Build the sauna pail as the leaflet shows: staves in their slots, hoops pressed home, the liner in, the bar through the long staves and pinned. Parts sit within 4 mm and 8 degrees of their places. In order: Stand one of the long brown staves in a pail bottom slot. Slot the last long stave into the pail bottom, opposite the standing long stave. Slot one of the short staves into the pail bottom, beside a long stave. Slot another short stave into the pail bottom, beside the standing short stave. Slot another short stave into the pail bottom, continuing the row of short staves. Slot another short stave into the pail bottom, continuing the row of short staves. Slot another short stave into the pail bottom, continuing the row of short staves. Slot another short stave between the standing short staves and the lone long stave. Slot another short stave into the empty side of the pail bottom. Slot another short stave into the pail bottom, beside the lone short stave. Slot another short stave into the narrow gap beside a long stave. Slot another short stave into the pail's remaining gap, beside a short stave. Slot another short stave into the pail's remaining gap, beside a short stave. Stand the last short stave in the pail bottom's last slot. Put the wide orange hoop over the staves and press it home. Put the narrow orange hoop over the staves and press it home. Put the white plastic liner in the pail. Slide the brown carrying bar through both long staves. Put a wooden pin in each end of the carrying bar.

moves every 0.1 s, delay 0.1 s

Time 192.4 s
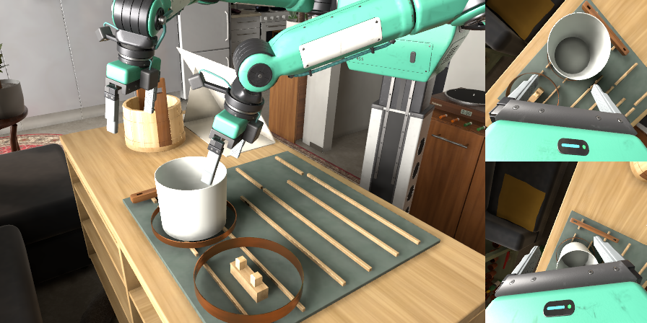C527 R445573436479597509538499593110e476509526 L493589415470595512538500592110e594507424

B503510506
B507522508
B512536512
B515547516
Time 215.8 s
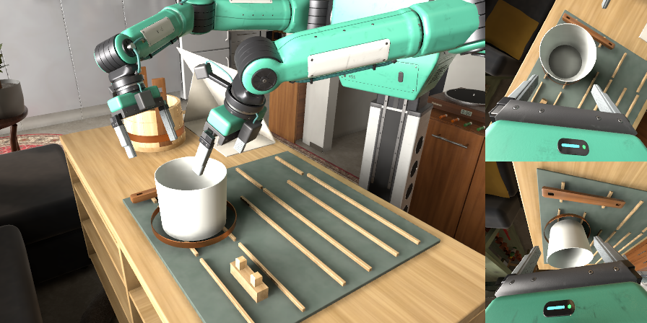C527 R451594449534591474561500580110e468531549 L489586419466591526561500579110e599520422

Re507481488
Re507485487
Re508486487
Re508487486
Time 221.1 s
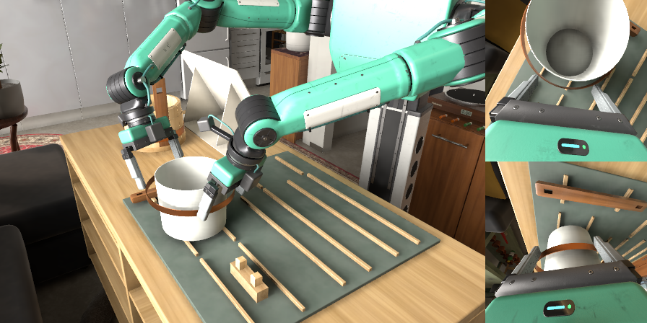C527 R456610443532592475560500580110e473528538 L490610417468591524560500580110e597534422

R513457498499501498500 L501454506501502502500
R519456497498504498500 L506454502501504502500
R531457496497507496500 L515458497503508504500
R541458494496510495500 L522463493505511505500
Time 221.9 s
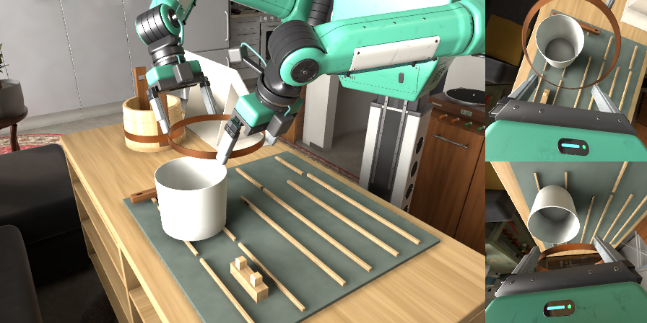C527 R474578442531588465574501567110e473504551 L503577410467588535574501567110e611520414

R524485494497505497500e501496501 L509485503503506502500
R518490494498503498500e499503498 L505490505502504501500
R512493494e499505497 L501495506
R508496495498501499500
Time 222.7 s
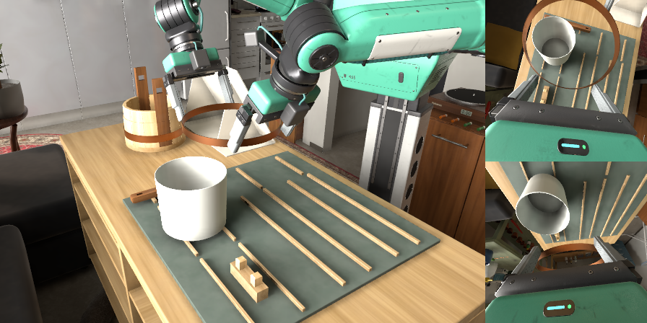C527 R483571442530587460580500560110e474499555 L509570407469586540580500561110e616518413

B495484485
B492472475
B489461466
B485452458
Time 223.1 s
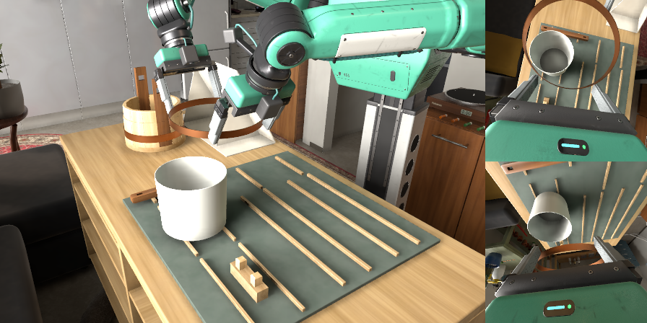C527 R476571452528587459582500557110e470499567 L500570416471586542582500557110e606518419

B483446452
B481442447
B480439445
B481438447
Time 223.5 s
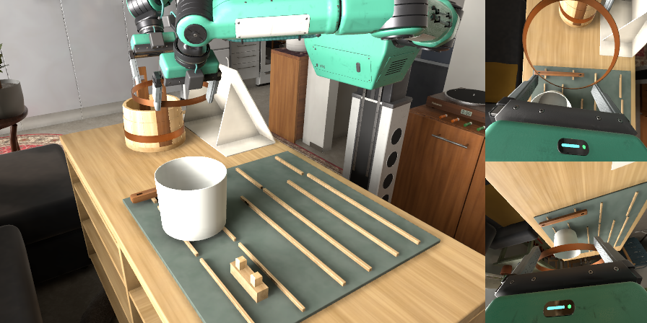C527 R446571502521587455591500542110e461499609 L464570462479586546590500543110e574518443

B481439446
B482445450
B485452456
B488462465
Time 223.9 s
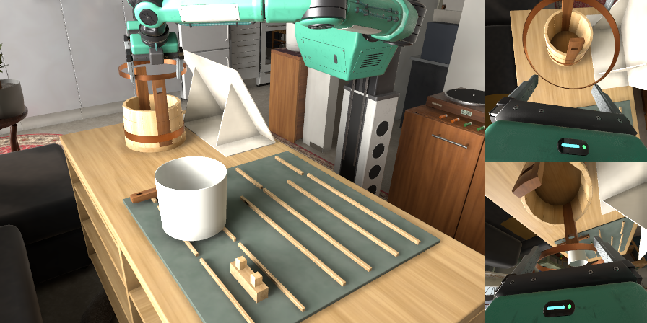C527 R427570555514586452596500528110e458500660 L439569513486587547596500528110e542518477

B492473475
B495485485
hold
hold
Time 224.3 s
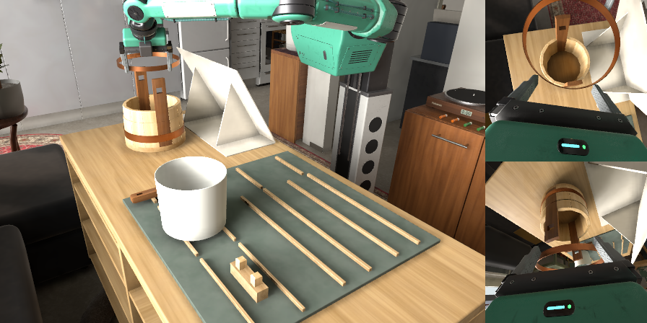C527 R422570574511587451598500522110e459500683 L431569532488587549597500522110e529518495

hold
hold
hold
hold
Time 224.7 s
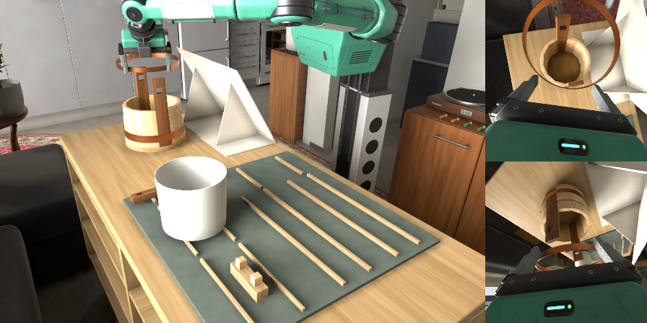C527 R422570574511587451598500522110e460500684 L431570532489586549598500522110e528518495

hold
hold
hold
hold
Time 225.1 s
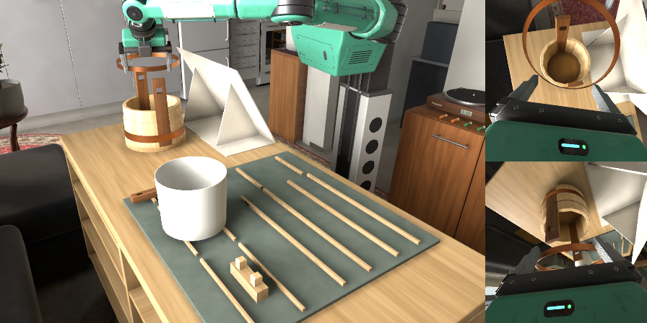C527 R422570575510587451598500522110e460500684 L431570532489586549598500522110e528518496

hold
R502504494498500500500 L500504510
R501508492 L500509508502500500500
R500509491498499499500 L499510508
R500506491 L499507508
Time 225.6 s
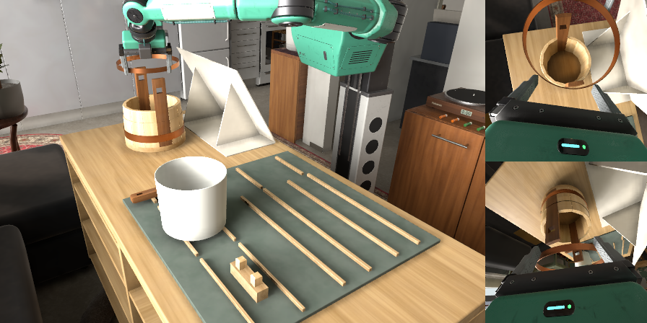C527 R421572574511587451598500522110e459501683 L431571532489586549597500523110e528519495

R502503493498500500500 L500504510
R503500495
hold
hold
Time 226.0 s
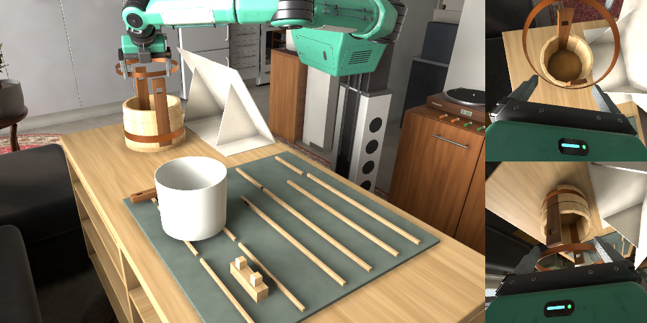C527 R421574573511587452597500523110e459503682 L430573531488586549597500523110e528520495

hold
R503505495 L501505511501501500500
R503511496497500500500 L501509512
R503515497 L502514513
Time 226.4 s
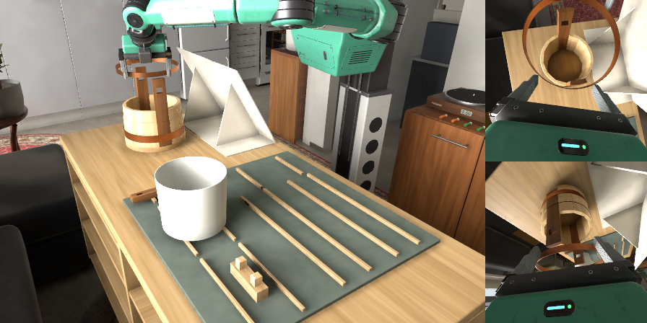C527 R421575573511587452597500523110e458503682 L431574531488587548597500523110e528520495

R503518496 L503519512
R504526495 L502529511
R504534494 L501538510
R503537495 L500541510
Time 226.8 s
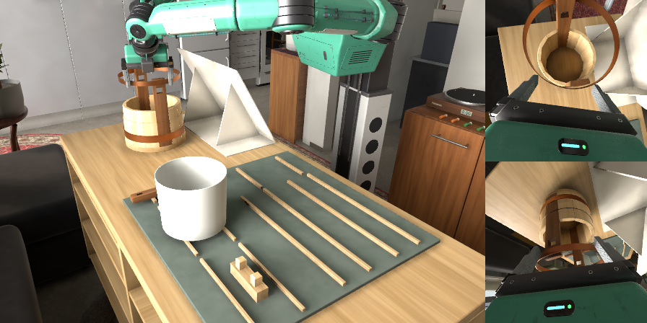C527 R421582574512586451597500523110e457507682 L431580532488587548597500524110e528524494

R502536495 L500536511
R502529495 L500529512
R503522495 L500522512
R503517495497501500500 L500518512501501501500
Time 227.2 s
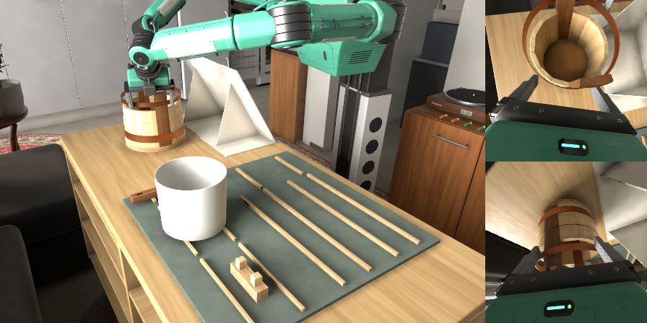C527 R421599574512586451597500523110e455515680 L431598531488587548597500523110e527532494

R503516494 L501516511
R503514494 L501516511
R503513494 L501516511
R502511494 L500514511
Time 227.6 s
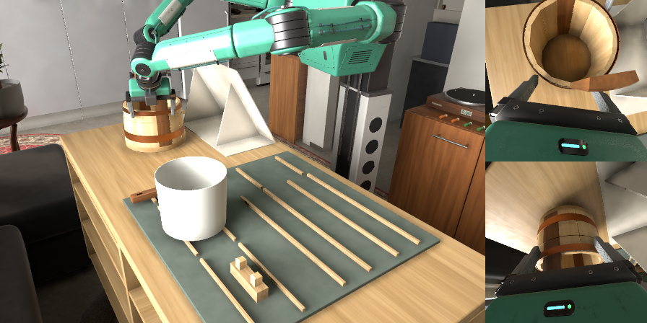C527 R421606574511586450597500523110e454519679 L431605532488587548597500523110e526536495

R501508494 L500510511
R502506494 L500508511
R503505495 L500506510
R503503495
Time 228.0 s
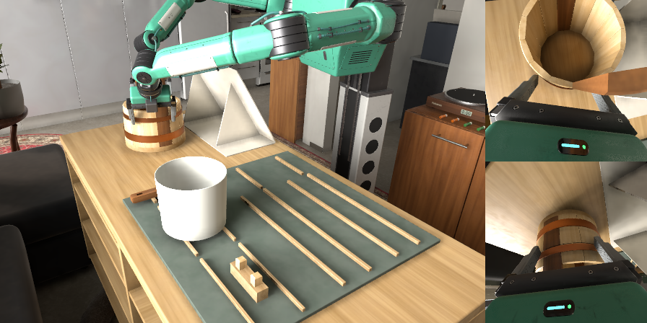C527 R421610574511586450597501523110e453522678 L431609531488587548597500523110e526538495

L501504511
L501504511
hold
R503502495499500500500
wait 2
R502501501 L502505506
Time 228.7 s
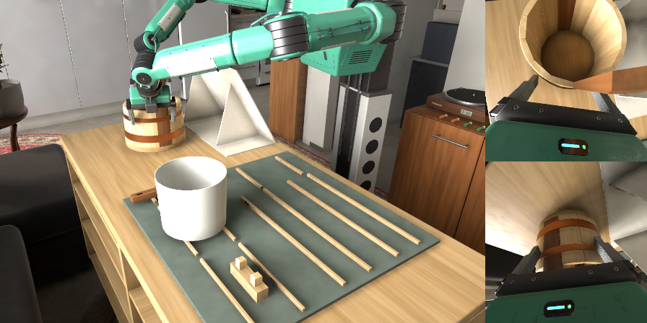C527 R421610574512586450597500523110e453522678 L431609531488587548597500523110e526539495

R501501506 L503505500
R500501509 L504504496
R499500511 L503501493
R499499508 L502499495
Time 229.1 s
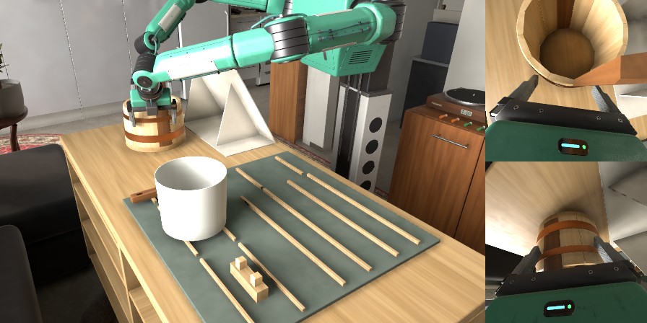C527 R421611575512586450597500523110e453522680 L431611530488586549597500522110e527540494

hold
hold
R500501501
hold
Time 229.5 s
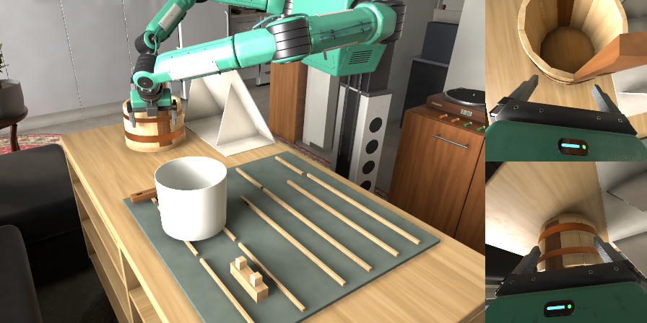C527 R421610577512585449597500523110e453522682 L432610529488586549597500523110e527540494

hold
R500501502 L500501502
R499502503 L500501503
L500501504
R500502503
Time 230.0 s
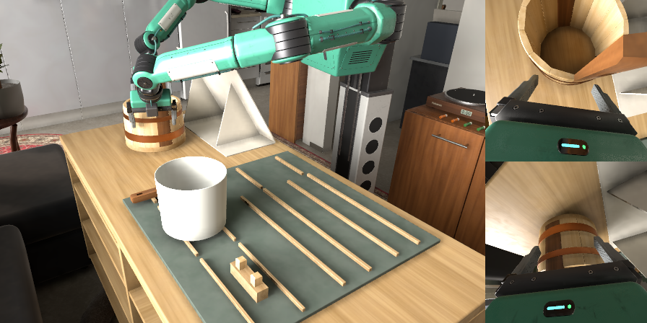C527 R420611577512585449597500523110e453523682 L432611529488586549597500523110e527540494

hold
hold
R501495502 L503490496
R500489503 L504479490500501500460
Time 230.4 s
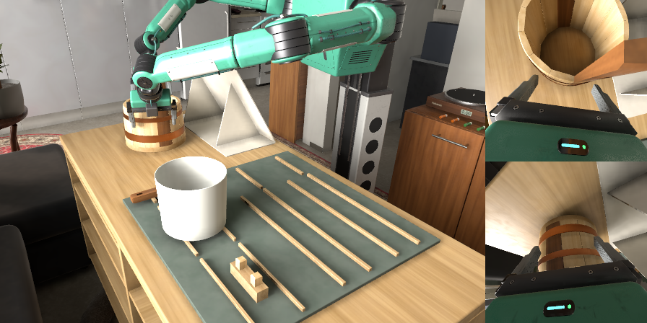C527 R420611577512585449597500523110e453523682 L431611529488586549597500523110e527540494

R500481503 L506471482498504502460
R501477504 L509471474496508504460
R501474507 L516473466493516507460
R499473510 L523479461490524510477
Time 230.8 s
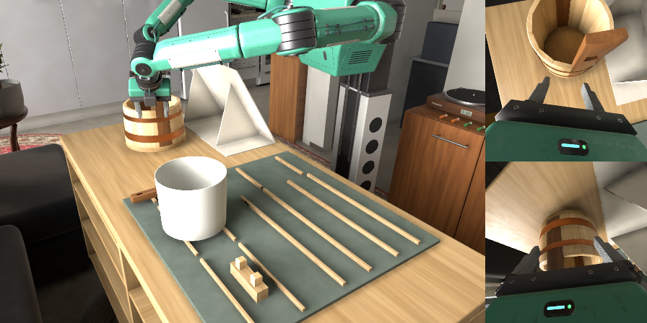C527 R420604578511585449597500523110e454519684 L434600521488587548599504516058e531534490

R498474511 L526483457488528511500
R498477511 L527486455487531511500e527488478
R498482510 L527488455487533510500
R498487507 L527489456487533509500
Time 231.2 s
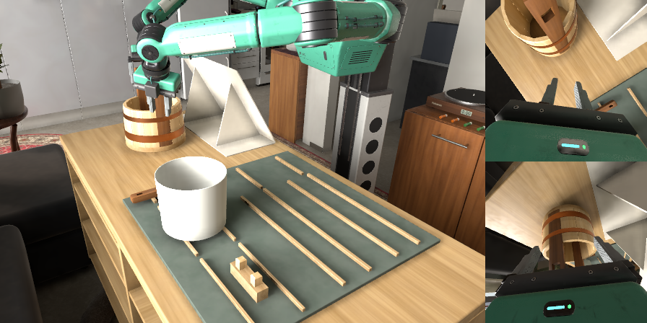C527 R419592582511585449597500522110e456513689 L445592502491593536595519474035e541527481

R499494505 L527493455487534507500
L527496454487534506500
R500501503 L526500453488534505500
L526502453488535504500
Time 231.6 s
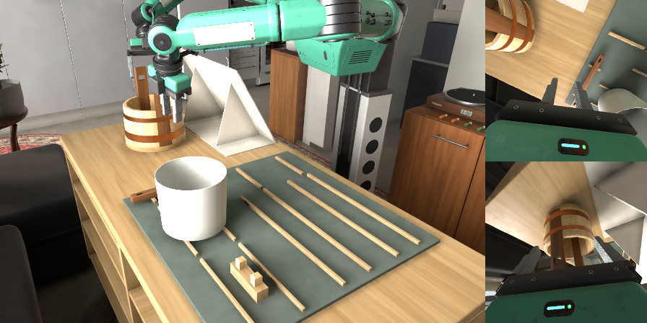C527 R419588584511585449597500523110e457511691 L455588484494597523571520432035e551523474

R500501502 L526506454489535502500
L526509456489534501500e519504489
L523509461490530500500
L520507469492526499500
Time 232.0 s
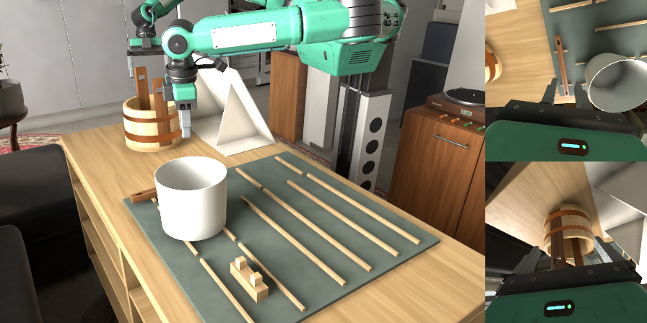C527 R419589584512585449597500523110e457511691 L468591461498600506520507402035e561523469

L514506480495518499500
L508506489497510499500
L504504495498504499500
L502501500499501500500
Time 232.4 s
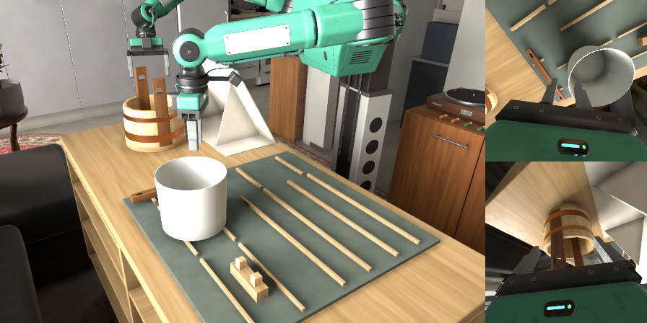C527 R419588584512585449597500523110e457512691 L474594450500600498491498400035e565524467

hold
hold
hold
hold
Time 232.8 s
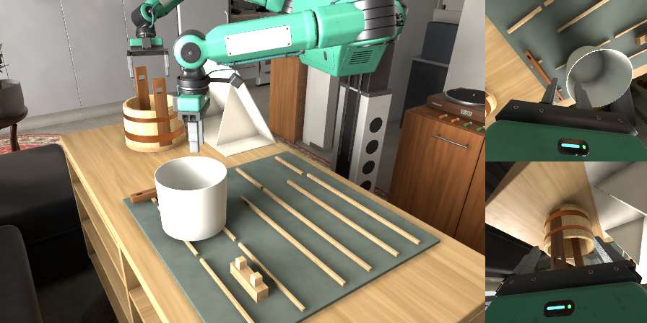C527 R419588584512585449597500523110e457512691 L475594450500600497490497401035e566524467

L501508500
L501516498
L501517499
L501513501
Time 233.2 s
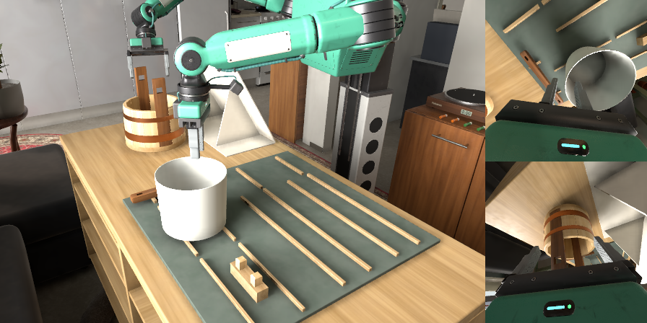C527 R419588584512585449597500523110e457512691 L475598448500600498490498400035e565526466

L501507502
hold
hold
L501500502500500500466
hold
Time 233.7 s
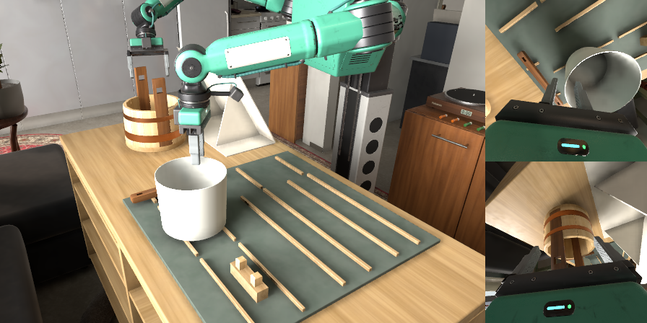C527 R419588584512585449597500523110e457512691 L475601448500600497490497401035e565528466

hold
hold
hold
hold
L500488503
